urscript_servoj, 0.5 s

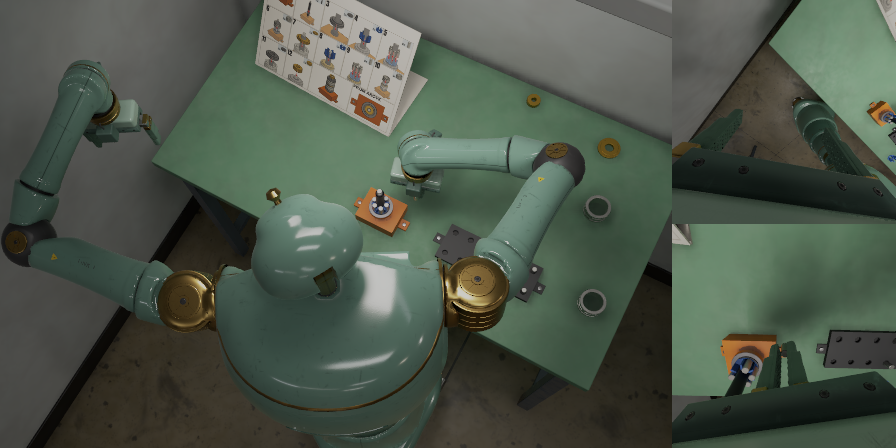R joints 80 39 -107 111 96 -84 -64, 379 -162 952, -1 0 -100, -26 -96 0, 10. L joints 107 74 -82 103 153 -141 86, 394 419 1250, 0 0 -100, 0 -100 0, 110. Torso joints 448. Base. Camera -265 -117 2548, 34 8 -94, 0 -100 -9
servoj([1.4039, 0.6822, -1.8698, 1.9339, 1.6708, -1.4656, -1.1211]) # right
rq_move(232) # right
servoj([1.8610, 1.2926, -1.4380, 1.8040, 2.6771, -2.4575, 1.4950]) # left
rq_move(0) # left
set_torso([0.448])
set_base([0.000, 0.000, 0.0000])

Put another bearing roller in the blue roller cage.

servoj([1.4297, 0.4336, -1.8571, 1.7569, 1.7443, -1.4772, -1.1390]) # right
rq_move(255) # right
servoj([1.8639, 1.2928, -1.4386, 1.8047, 2.6812, -2.4598, 1.4979]) # left
set_base([0.000, 0.000, 0.0007])
